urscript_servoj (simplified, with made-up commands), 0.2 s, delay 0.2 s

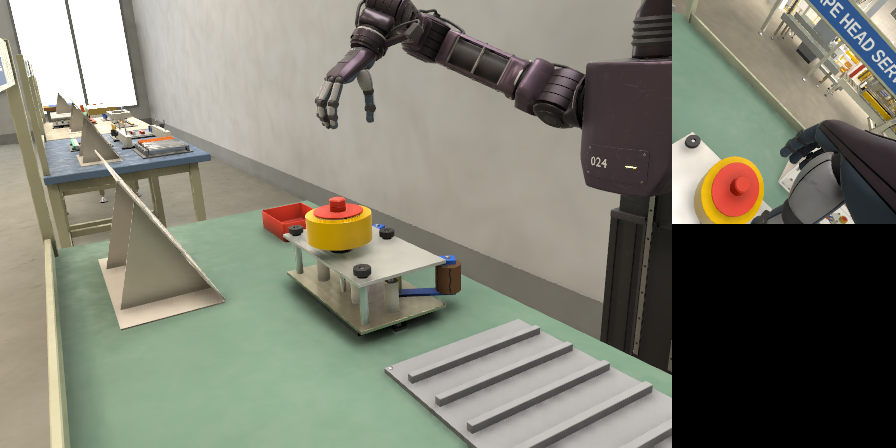R joints 132 52 -111 100 93 -71 42, 525 -206 334, -1 0 -100, 100 9 -1, 64, tips 13 2 105, 18 78 106, 3 79 105, -10 78 102, -24 79 90. Torso joints 666. Base. Camera 968 615 445, -42 -86 -30, -89 46 -7
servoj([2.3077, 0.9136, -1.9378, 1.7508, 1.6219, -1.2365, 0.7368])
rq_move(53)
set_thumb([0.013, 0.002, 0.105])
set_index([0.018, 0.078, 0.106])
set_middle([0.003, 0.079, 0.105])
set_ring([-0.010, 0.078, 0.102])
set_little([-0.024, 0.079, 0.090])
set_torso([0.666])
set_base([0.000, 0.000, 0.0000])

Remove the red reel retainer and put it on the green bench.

servoj([2.1145, 0.9294, -1.9872, 1.7268, 1.5411, -0.9955, 0.5946])
rq_move(83)
set_thumb([0.013, 0.004, 0.105])
set_index([0.018, 0.074, 0.106])
set_middle([0.003, 0.074, 0.105])
set_ring([-0.010, 0.075, 0.102])
set_little([-0.024, 0.077, 0.092])
